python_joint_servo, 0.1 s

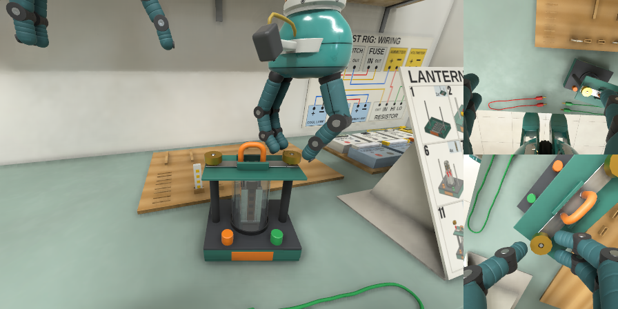R joints 113 64 -105 115 106 -68 37, 404 -173 986, 0 0 -100, 88 48 0, 29, tips 0 -23 146, 12 23 146, -12 22 147. L joints 107 38 -69 73 -78 102 -30, 504 54 1121, 0 0 -100, 0 -100 0, 126, tips 0 75 145, 12 -74 147, -12 -74 147. Torso joints 486. Base. Head -16 24. Camera 197 -25 1078, 88 -25 -41, -27 -96 0
right.servo_j([1.981, 1.122, -1.828, 2.001, 1.855, -1.181, 0.652])
right.gripper.move(0.029)
right.move_thumb(0.000, -0.023, 0.146)
right.move_index(0.012, 0.023, 0.146)
right.move_middle(-0.012, 0.022, 0.147)
left.servo_j([1.865, 0.664, -1.202, 1.275, -1.366, 1.774, -0.529])
left.gripper.move(0.126)
left.move_thumb(0.000, 0.075, 0.145)
left.move_index(0.012, -0.074, 0.147)
left.move_middle(-0.012, -0.074, 0.147)
torso.move(0.486)
base.move(0.000, 0.000, 0.000)
head.move(-0.278, 0.419)

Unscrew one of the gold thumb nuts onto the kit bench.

right.servo_j([2.003, 1.111, -1.867, 2.005, 1.860, -1.151, 1.185])
right.gripper.move(0.028)
right.move_thumb(0.000, -0.023, 0.145)
left.servo_j([1.868, 0.666, -1.201, 1.277, -1.366, 1.775, -0.527])
head.move(-0.277, 0.418)
